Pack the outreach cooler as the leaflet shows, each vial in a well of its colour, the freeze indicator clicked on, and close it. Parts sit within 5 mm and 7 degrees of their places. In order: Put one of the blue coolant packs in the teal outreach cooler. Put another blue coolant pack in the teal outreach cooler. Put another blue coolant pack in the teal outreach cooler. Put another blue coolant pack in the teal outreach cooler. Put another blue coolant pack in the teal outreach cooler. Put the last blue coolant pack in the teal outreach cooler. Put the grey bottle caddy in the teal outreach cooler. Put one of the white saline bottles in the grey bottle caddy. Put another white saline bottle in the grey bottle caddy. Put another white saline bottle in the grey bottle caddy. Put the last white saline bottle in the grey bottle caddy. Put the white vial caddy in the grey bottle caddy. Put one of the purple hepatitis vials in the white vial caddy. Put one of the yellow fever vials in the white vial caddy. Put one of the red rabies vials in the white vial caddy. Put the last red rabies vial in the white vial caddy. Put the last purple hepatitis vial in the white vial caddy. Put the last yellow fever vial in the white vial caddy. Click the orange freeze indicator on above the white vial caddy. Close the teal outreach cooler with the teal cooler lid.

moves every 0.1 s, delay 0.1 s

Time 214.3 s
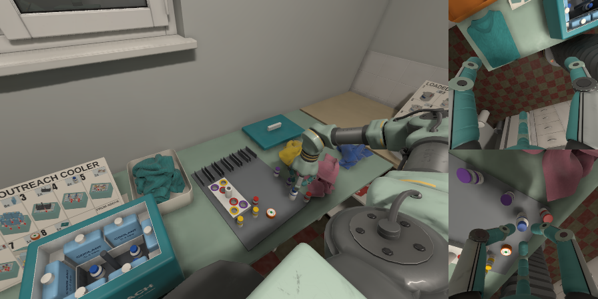C541 R573658375500600500552500415032t500476646i520512647m479512647e606560326 L345549236500600500579500561142t500582647i571459647m429459647e385496178 E462541

hold
hold
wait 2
R499498498
hold
R499498498
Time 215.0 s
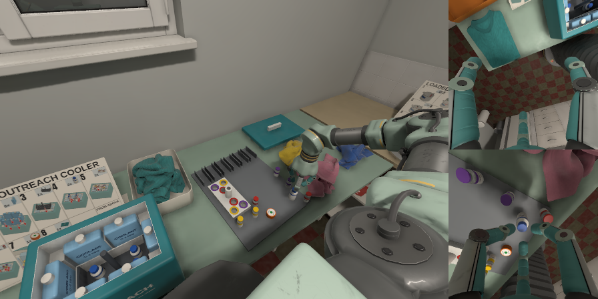C541 R573658375500600500552500415032t500476646i520512647m479512647e606560326 L345549236500600500579500561142t500582647i571459647m429459647e385496178 E462541

hold
hold
R498505497
R497512496i499500500m501499500
R497518496i499500500
R498519498
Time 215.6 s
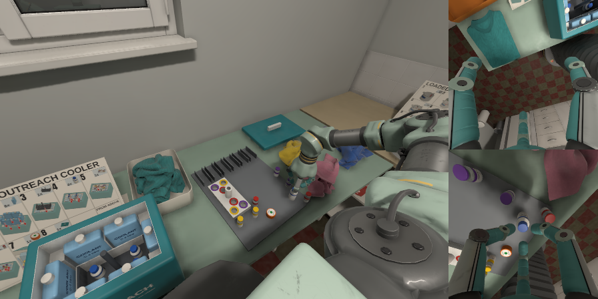C541 R572661374500600500552500415031t500476646i520512647m479512647e605561326 L345549236500600500579500561142t500582647i571459647m429459647e385496178 E462541

R499517499t500504499i494497498m505497498
R500513499t500501500i500499500m501500500
R500508499t500505498i494496497m507496497
Rt500499501i502501501m498501501
Rm498501501
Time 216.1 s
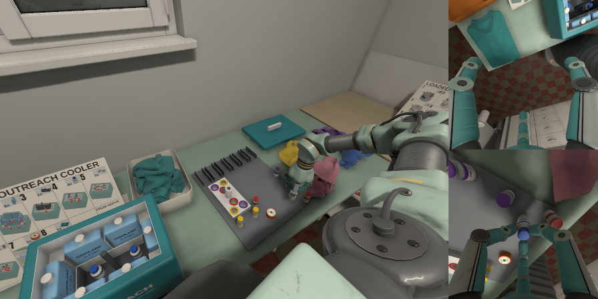C541 R572667374500600500552500415022t500480645i516509645m484509645e603563329 L345549236500600500579500561142t500582647i571459647m429459647e385496178 E462541

Rt500501501i499500501m501500501
Rt500504500i497498500
Rt500505500i496498500m504498500
Rt500505500i496498500m503498500
Rt500502499i497498499m502498499
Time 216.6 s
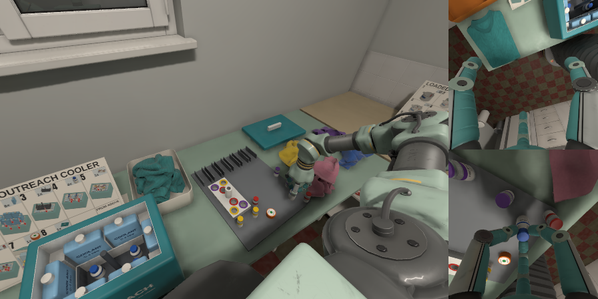C541 R572667374500600500552500415019t500482647i515509647m485509646e603563329 L345549236500600500579500561142t500582647i571459647m429459647e385496178 E462541

Rt500506497i492495495m507496496
Rt500509495i487492492m512493493
Ri488492493
R500496498i489493494
R499488498m510495495
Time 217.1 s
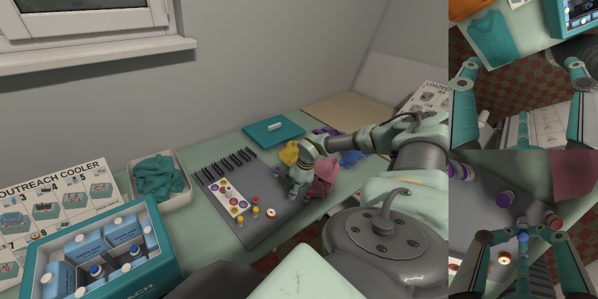C541 R572667374500600500552500415016t500483646i513508646m487508645e603563329 L345549236500600500579500561142t500582647i571459647m429459647e385496178 E462541

R495477497
R485467492
R472462485
R458463477499500501500
R448467472
